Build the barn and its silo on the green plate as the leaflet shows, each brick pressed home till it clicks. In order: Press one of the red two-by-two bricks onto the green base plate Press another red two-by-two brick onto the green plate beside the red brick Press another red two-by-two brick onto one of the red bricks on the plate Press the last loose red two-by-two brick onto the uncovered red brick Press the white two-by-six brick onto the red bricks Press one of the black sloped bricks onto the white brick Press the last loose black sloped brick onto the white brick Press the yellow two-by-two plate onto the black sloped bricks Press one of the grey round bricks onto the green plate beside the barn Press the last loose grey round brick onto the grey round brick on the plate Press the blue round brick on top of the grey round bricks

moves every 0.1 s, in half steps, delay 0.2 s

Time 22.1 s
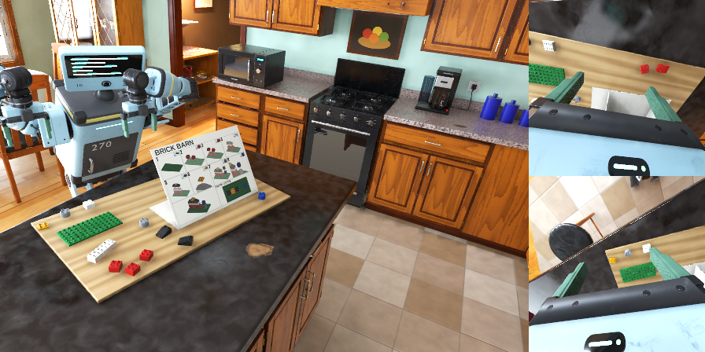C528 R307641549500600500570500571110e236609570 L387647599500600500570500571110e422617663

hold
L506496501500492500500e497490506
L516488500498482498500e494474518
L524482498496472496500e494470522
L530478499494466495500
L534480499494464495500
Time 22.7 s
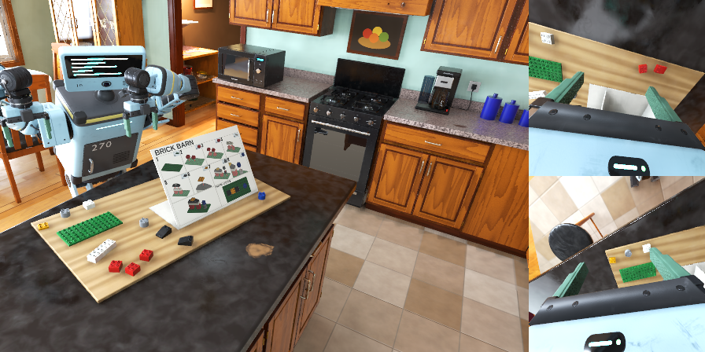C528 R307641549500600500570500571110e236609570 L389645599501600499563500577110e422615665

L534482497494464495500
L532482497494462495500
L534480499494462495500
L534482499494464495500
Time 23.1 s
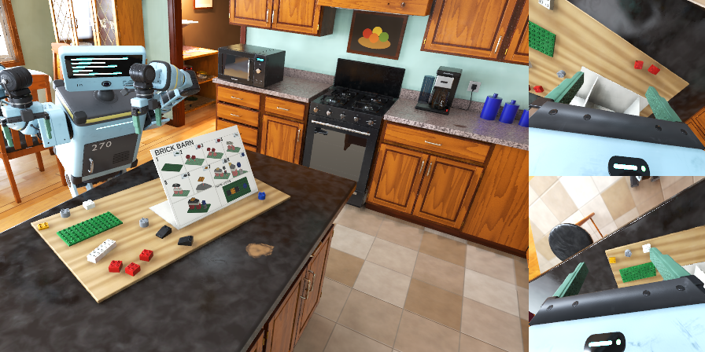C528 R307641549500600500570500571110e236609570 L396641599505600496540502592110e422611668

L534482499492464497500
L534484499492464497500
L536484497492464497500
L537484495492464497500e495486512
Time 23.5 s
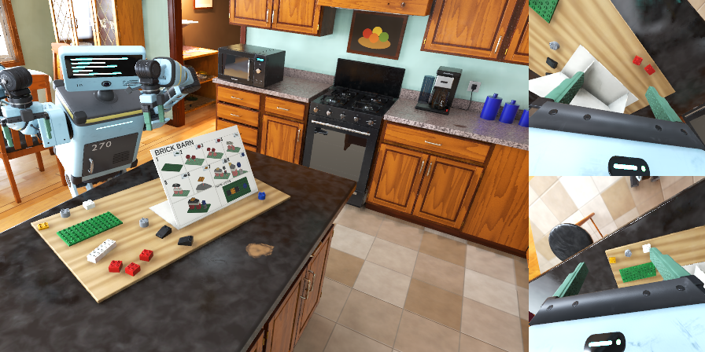C528 R307641549500600500570500571110e236609570 L404637599509599493512506599110e422608671

L535486495492464497500
L534486497492464497500
L536486497490464497500
L537484495490464497500
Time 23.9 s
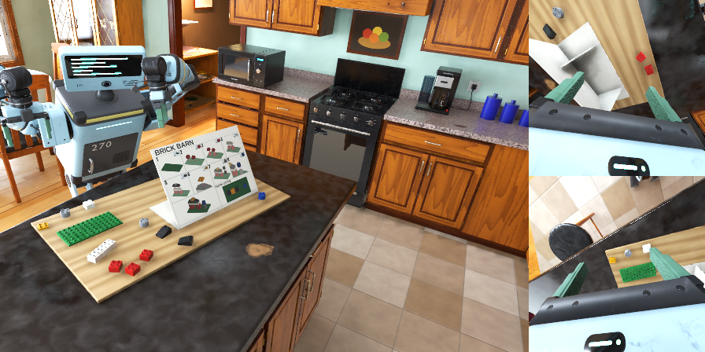C528 R307641549500600500570500571110e236609570 L412634598513599491485511598110e421606674

L535486495490466499500
L535488493490466499500
L537490493490464499500
L537490495490464499500
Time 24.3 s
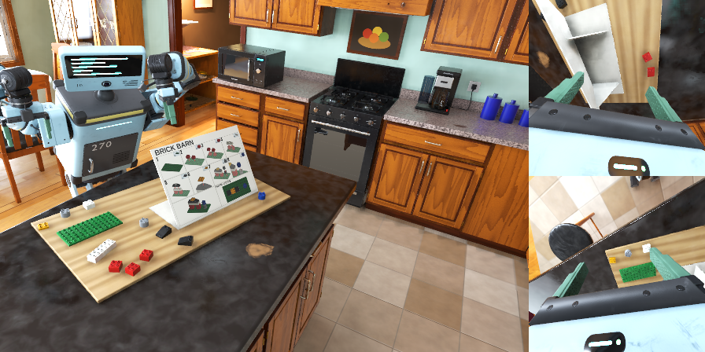C528 R307641549500600500570500571110e236609570 L420631597518598488459519589110e421605675

L537490495488464499500
L537490493488466499500
L537490493488466501500
L537492493488466501500
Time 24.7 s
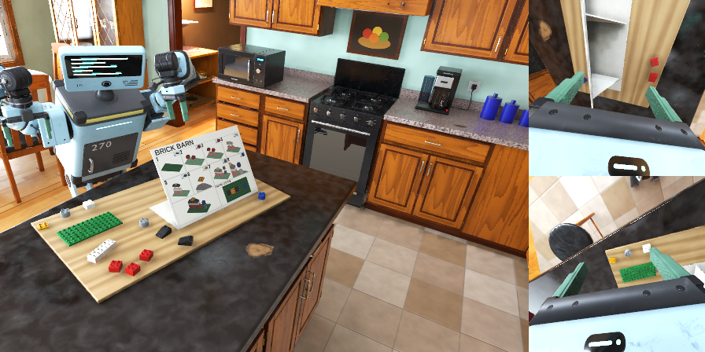C528 R307641549500600500570500571110e236609570 L428628596522596485437526573110e421605675

L539492494488464499500
L537494491486466501500
L537496491486466501500
L539496494486466501500
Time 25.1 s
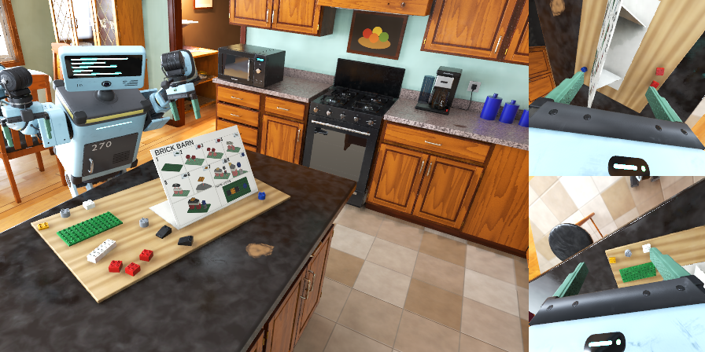C528 R307641549500600500570500571110e236609570 L436627595526595483420531551110e421605675

L537496493486466501500
L539496494486466503500
L539498494486466503500
L539498494486466503500
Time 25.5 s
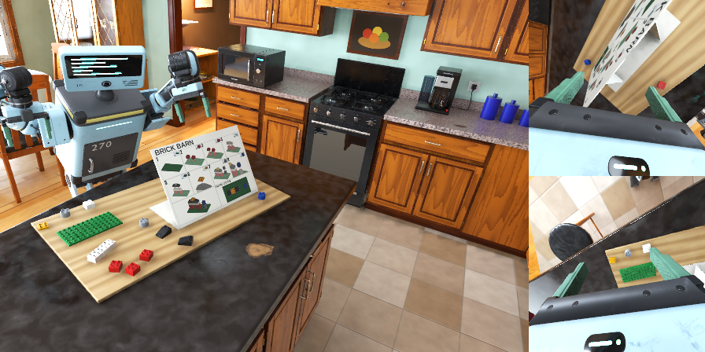C528 R307641549500600500570500571110e236609570 L444626593530593479409534525110e421605675

L539498494484466502500
L537498491484466502500
L537500491484468502500
L533500489484470502500
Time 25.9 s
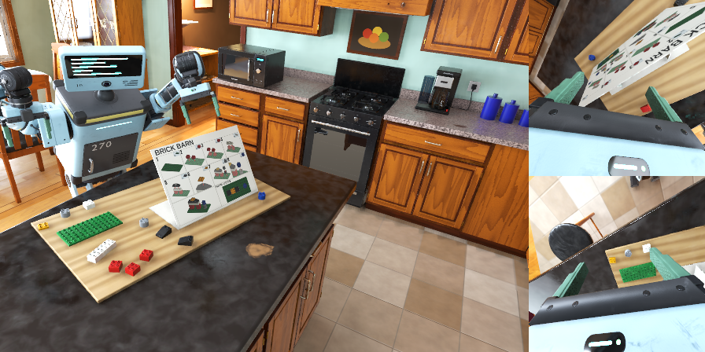C528 R307641549500600500570500571110e236609570 L453625592533591477406533496110e421606673

L531500491486474503500
L521500494492482501500
hold
hold
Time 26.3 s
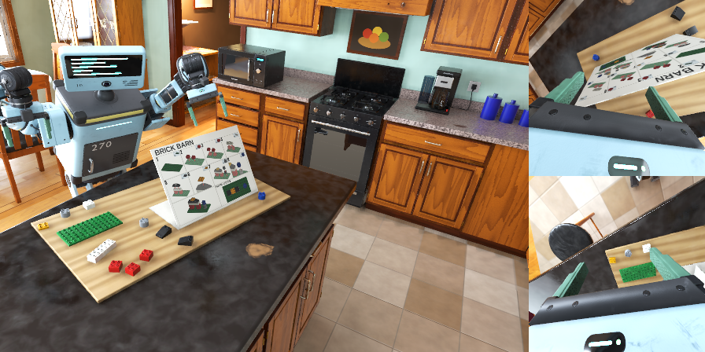C528 R307641549500600500570500571110e236609570 L460625590536590474408529473110e421608672

hold
hold
B500500504
B500500513
B500500527
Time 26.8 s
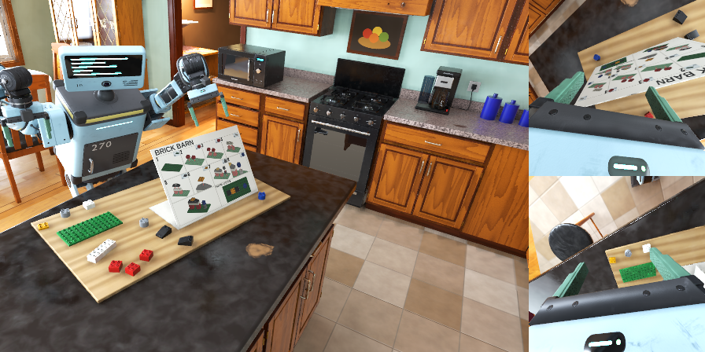C528 R307641549500600500570500571110e236609570 L460625589537589475409529471110e421608671

L502500500 B500500540
B500500551
B500500560
B500500568
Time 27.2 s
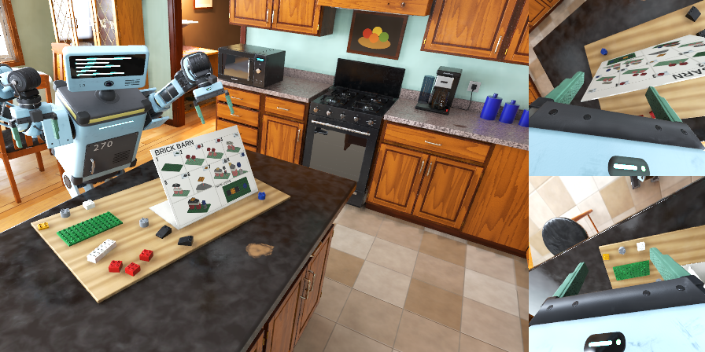C528 R316641549500600500564500577110e245609565 L466625601539589478411529465110e421608679

B500500572
B500500574
B500500574
B500500571
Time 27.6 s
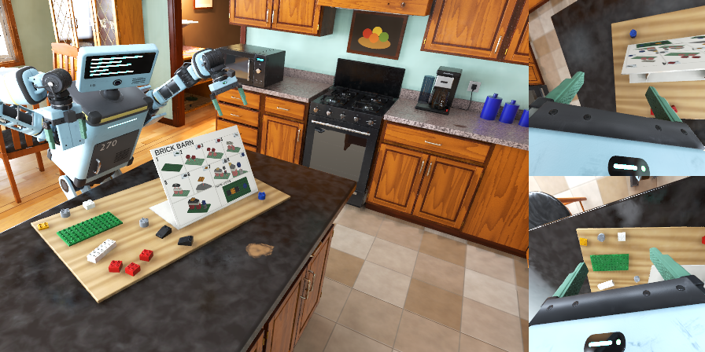C528 R342641552500600500548500588110e269609554 L479625633542589486420529448110e419608701

B500500566
B500500558
B500500549
B500500537
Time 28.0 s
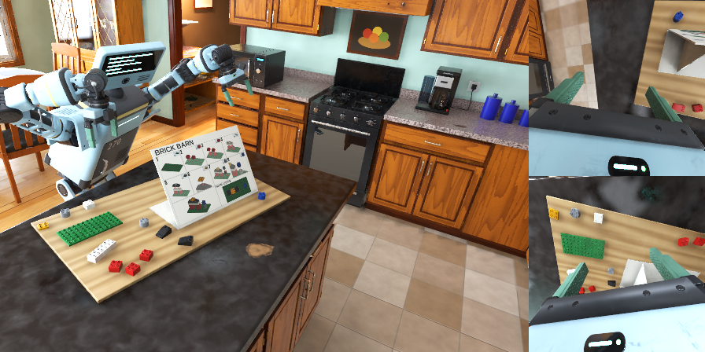C528 R369641562500600500528500596110e296608547 L485625670544589495433529432110e412608723

B500500524
B500500511
hold
hold
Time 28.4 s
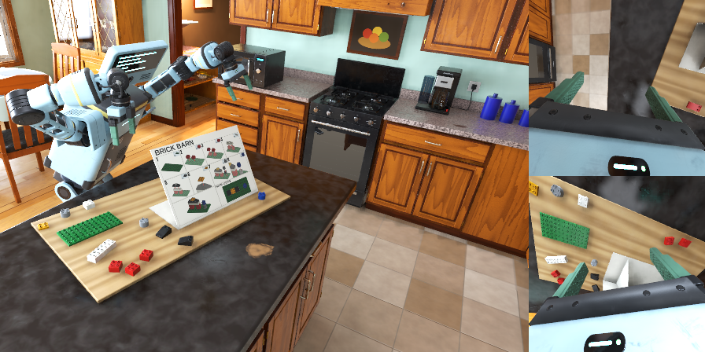C528 R382641569500600500516500599110e312608546 L484625691545589500442529424110e405608735

hold
hold
R512516517500502500460 L480508520499500506500
R527536537500504500460 L458516540499498512500
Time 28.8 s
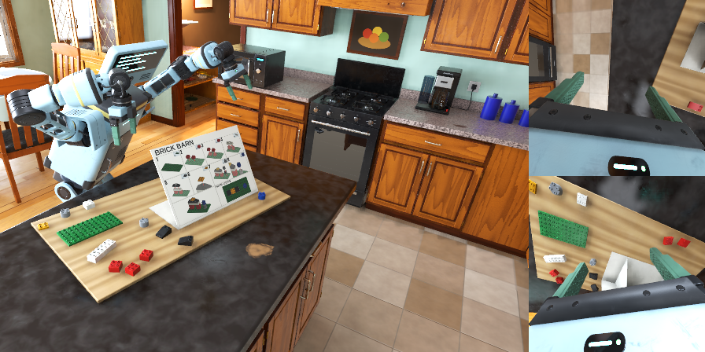C528 R382641569500600500516500599110e312609546 L484625691545589501442529424110e405608735

R537550556500504500460 L440520561498498518500
R544558564500504500464 L427524571500498524500
R548560565500506500500 L422524577500498526500
R550560563500506500500 L421526575500498526500
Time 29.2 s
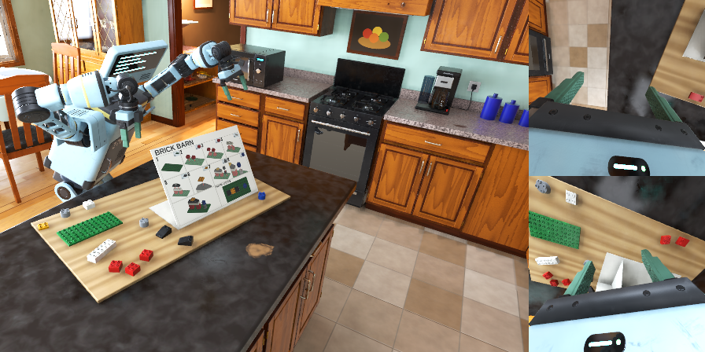C528 R387648577500600500518500598076e317606548 L476628699537593501441524423110e404607747

R552560563500506498500e573492519 L420524577500496526500
R554560565502506498500e583510510 L422524577500496526500
R556560568502506498500e591520511 L422524577498498526500
R556560568500506498500e595530511 L425522575498498524500e467518573
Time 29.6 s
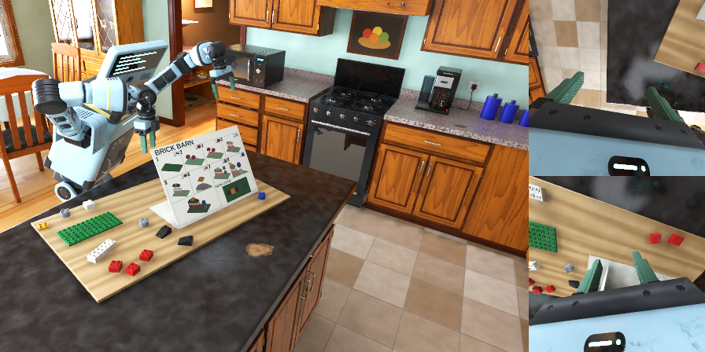C528 R398661591499600499522501597054e331601554 L459634716520598501439513422110e400610767

R548564567500506498500e594540509 L438518562500498520500
R536570564502506500500e586548508 L454512542500498516500
R525578559502506500500e580558506 L476506520
R517582552e572564503
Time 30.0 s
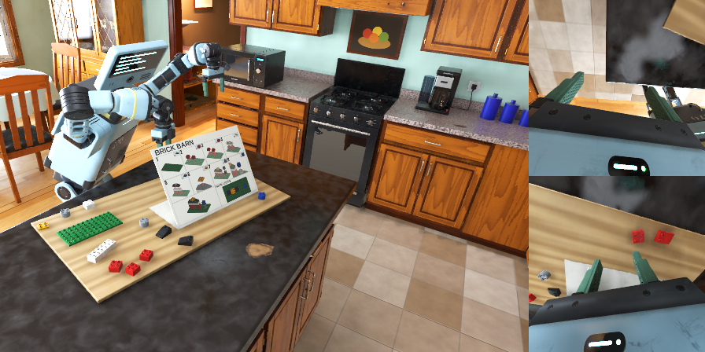C528 R409674606500600499527501596054e352607556 L444638731504600500439502421110e393614783

R512570539500504498500e554556501 L500500500500500502500
R506554525e534536503
R501528512
hold
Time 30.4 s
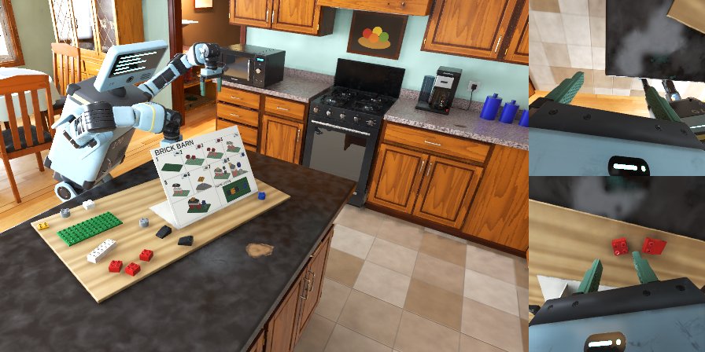C528 R414691617499600500530501595054e367619558 L441639734500600500440500420110e392615785

hold
R502500498
hold
hold
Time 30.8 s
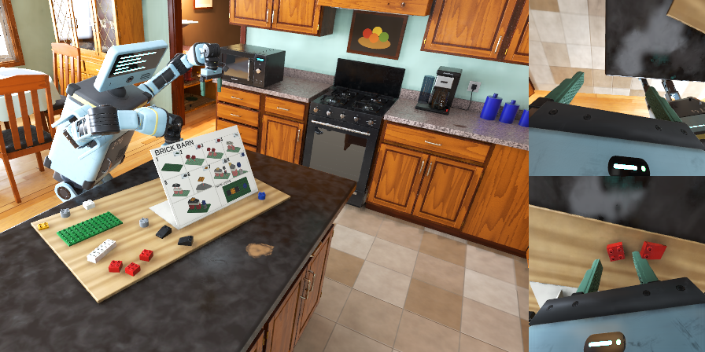C528 R414695618500600500530500595054e369621558 L440639734500600500440500420110e392615785

hold
R498514500
R498528498
R498536498e509526491
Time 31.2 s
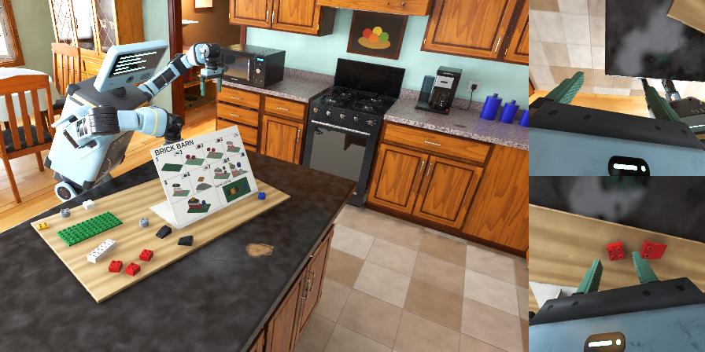C528 R414695618500600500530500595054e369621558 L440639734500600500440500420110e392615785

R498536500e511538487
R498532500e509530491
R500524498
R500512500
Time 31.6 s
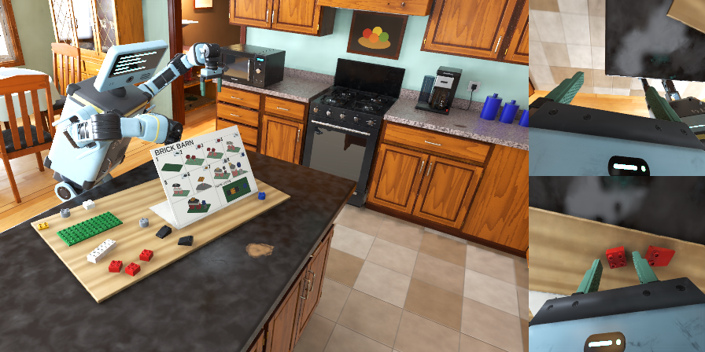C528 R413703618500600500530500595054e371626557 L441639734500600500440500420110e392615785

hold
hold
R500500500502500500460
R500500500502500500460
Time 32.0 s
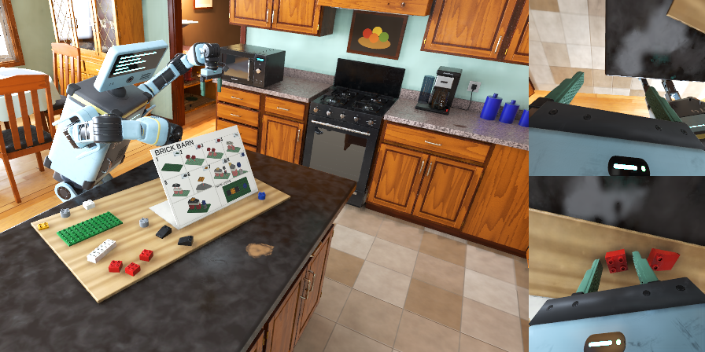C528 R413705618500600500530500595054e372628557 L440639734500600500440500420110e392615785

R500500498500500500460
R500500500500500500461
hold
hold
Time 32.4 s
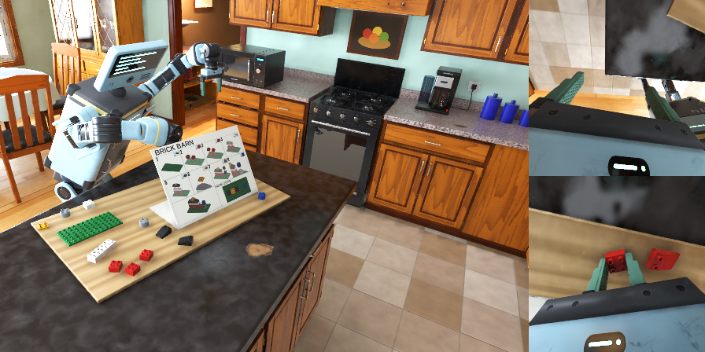C528 R413705618500600500530500595031e372628556 L440639734500600500440500420110e392615785

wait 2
R491478485500498500500
R481460466500492500500
R467462441500484500500
R451476419498476500500
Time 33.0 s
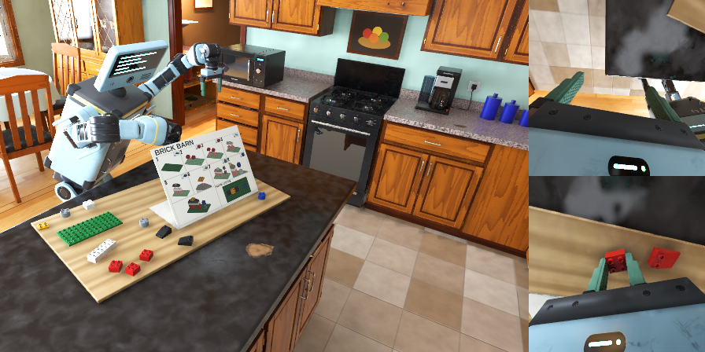C528 R412702616500600501529499596030e370627555 L441639734499600500440500420110e392615785

R446490409500472500500e408532431
R445496406500472500500e404544437
R445498404498472502500e401550444
R445500404498472502500
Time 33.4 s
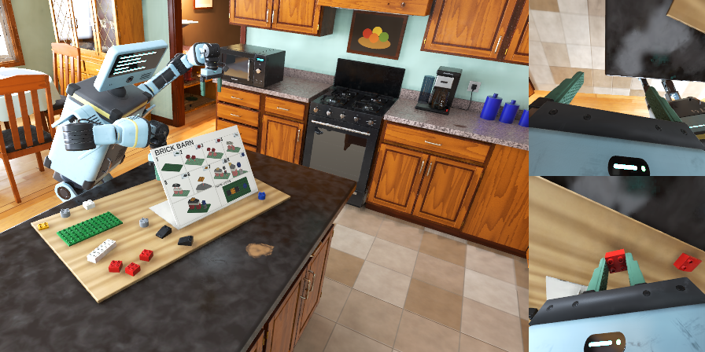C528 R402697598500600501511499599030e353630543 L440639734500600500440500420110e392615785

R447500405498472500500
R447502407498472500500
R449504407498472502500
R449506405498472502500
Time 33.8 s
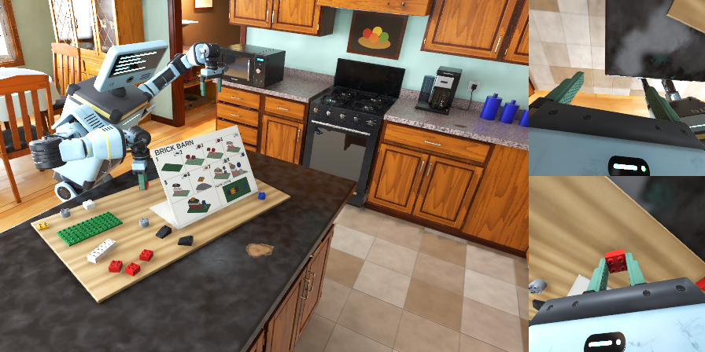C528 R390697577501600501490499599030e330642532 L440639734500600500440500420110e392615785

R449504403498470500500
R451502403498470500500
R449500403498472502500e435558512
R449500403498472502500e444552517
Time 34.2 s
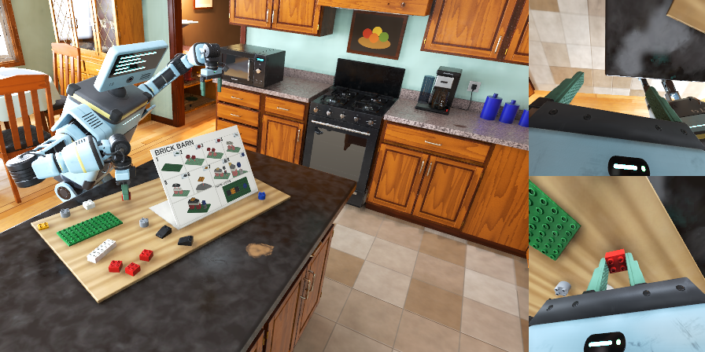C528 R379698557501600501468500595030e310659530 L440639734500600500440500420110e392615785

R447500403498472502500e450546517
R449500405498472500500e450526517
R445504402498472502500e450506515
R447498403498472502500e459490512
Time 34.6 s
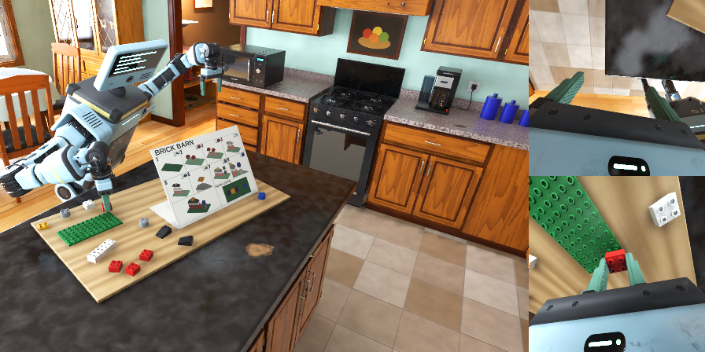C528 R367698536500600501449500586030e297671533 L441640734499600500440500420110e391614785

R447500403498472502500e463480511
R449500403498474500500e467472509
R457506420498480500500e479482506
R473510445498486500500e490490503
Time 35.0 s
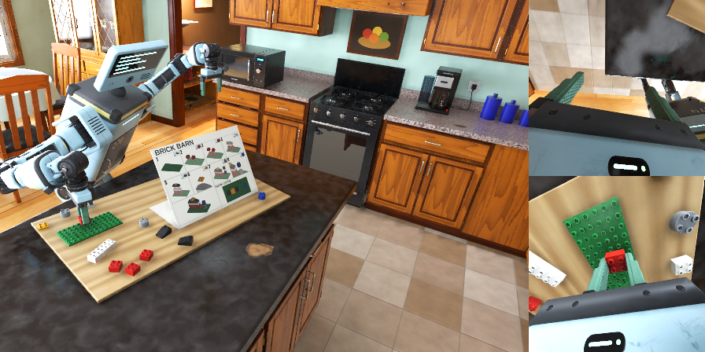C528 R356698515500600501432499573030e287670536 L440639734500600500440500420110e392615785

R489506471e496498502 L500500500
R497502490
hold
hold
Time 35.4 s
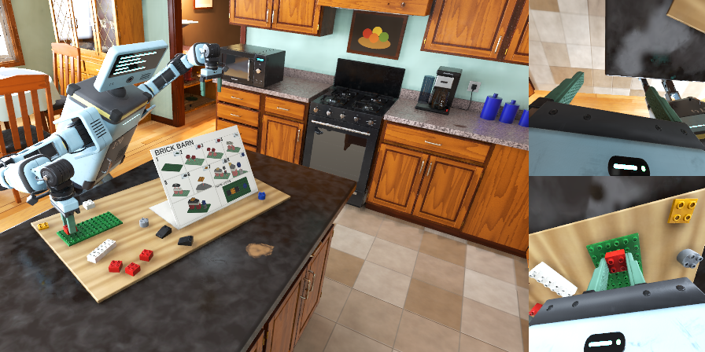C528 R350700505500600500426500567030e284668537 L440639734500600500440500420110e392615785

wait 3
R502506500500498500500
R504512500500496500500
R502510500
hold
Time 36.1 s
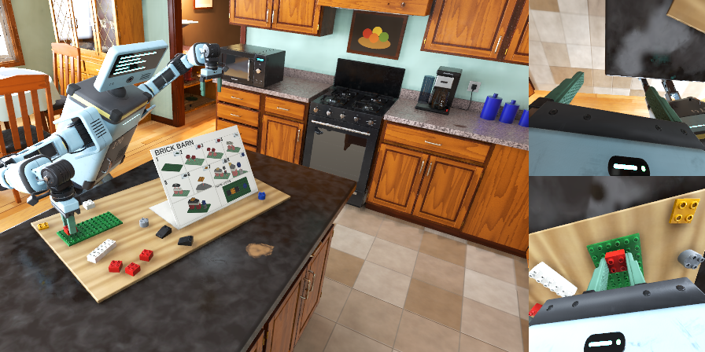C528 R351701505500600500425500566030e284668537 L440639734500600500440500420110e392615785

hold
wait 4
R502502500
hold
R500502498
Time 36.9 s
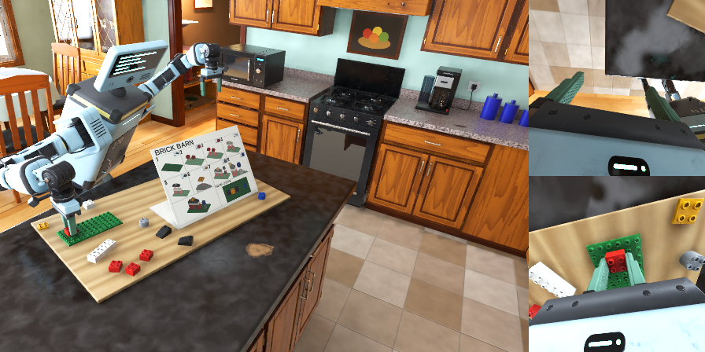C528 R351702505500600500425500566030e284668537 L440639734500600500440500420110e392615785

hold
R500500500
hold
hold
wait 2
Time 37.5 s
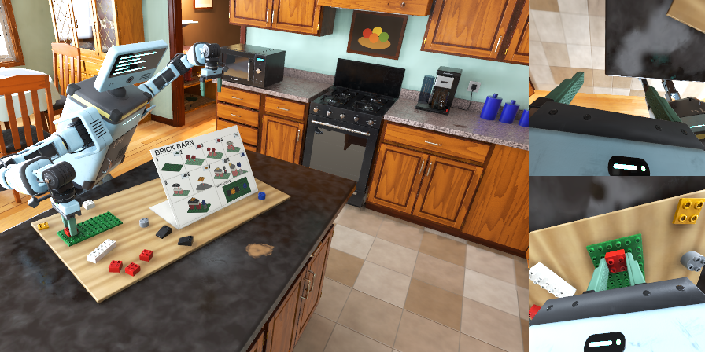C528 R351702505500600500425500566030e284668537 L440639734500600500440500420110e392615785

R500506500
R500514500
R498516500
R498518500
R500518500
R500518498
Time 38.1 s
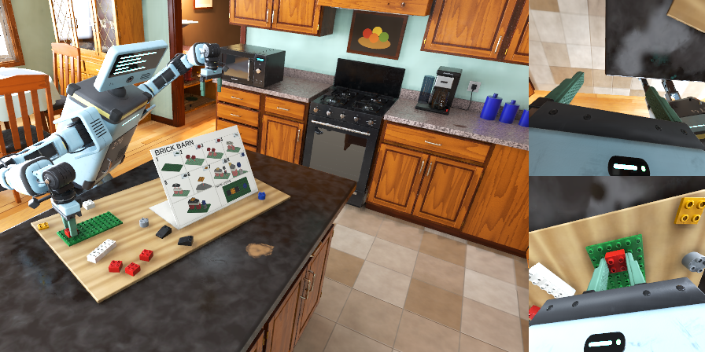C528 R351703505501600500425501566030e284668538 L440639734500600500440500420110e392615785

R500520498
R498518498
R498512498
R500508500
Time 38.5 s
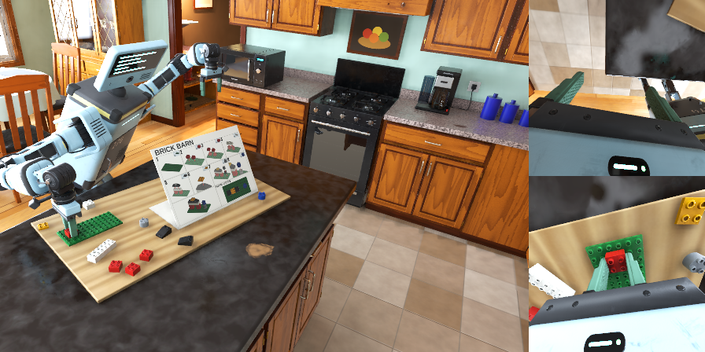C528 R351703505500600500425500566030e284668537 L440639734500600500440500420110e392615785

R500506500
hold
hold
R500506500502500500523
hold
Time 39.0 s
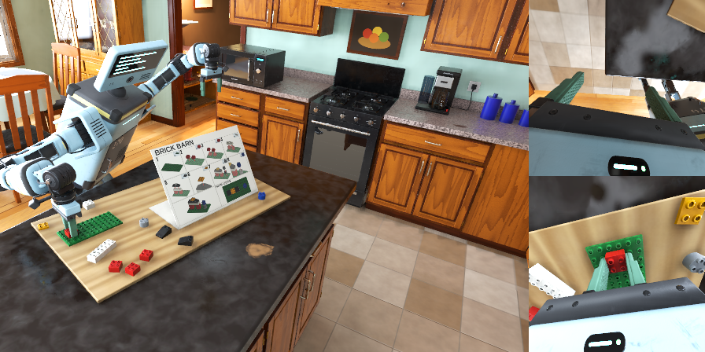C528 R351703505500600500425500566030e284669538 L440639734500600500440500420110e392615785

hold
R498502500
R500498498500502500500
R508480497500504500500
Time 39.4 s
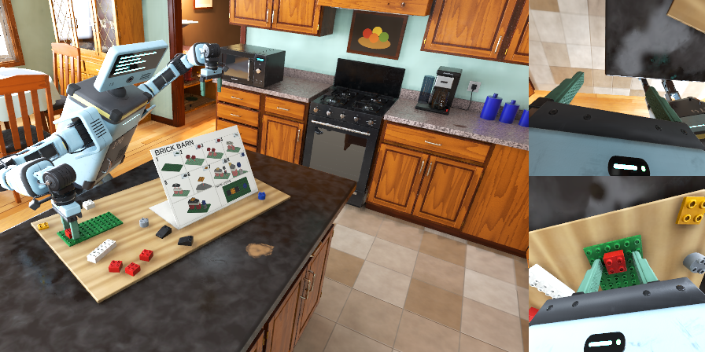C528 R351704505500600500425500566054e284669538 L440639734500600500440500420110e392615785

R520458496500510500500
R543454494500520500500
R563462490500530500500
R578474485500536500500
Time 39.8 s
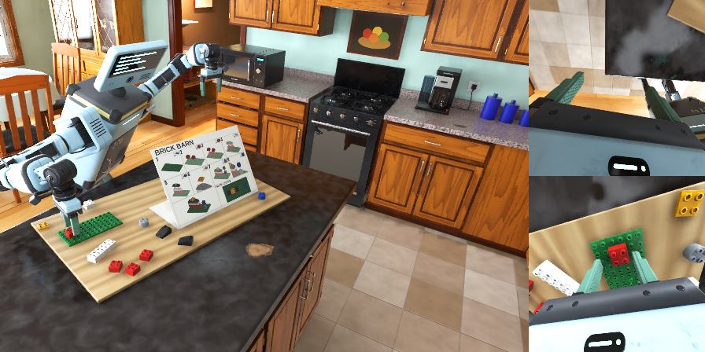C528 R354698504500600500429500570053e287668536 L440639734500600500440500420110e392615785

R584482482500536500500
R586488482500536500500
R584490484500536500500
R582488484498536500500
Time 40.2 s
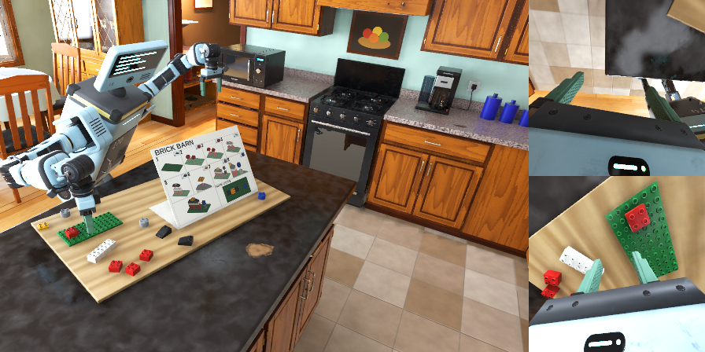C528 R371693501500600501449500586053e302661531 L440639734500600500440500420110e392615785

R582488484498534500500
R584488486500534500500
R579490489500534500500e582478508
R565490492498528500500
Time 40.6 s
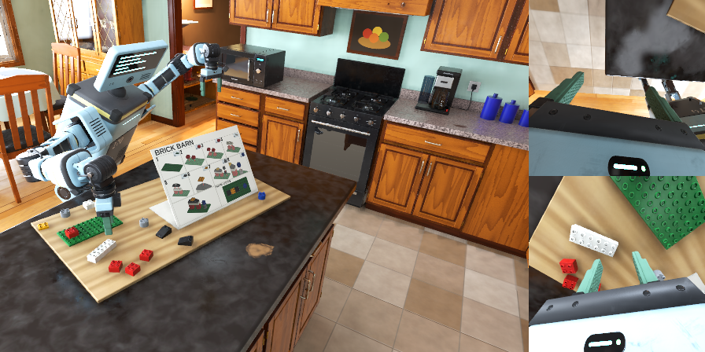C528 R390690498500600501474499597053e319653530 L440639734500600500440500420110e392615785

R547494492498520500500
R525494494498510498500
R506498499500504500500
hold
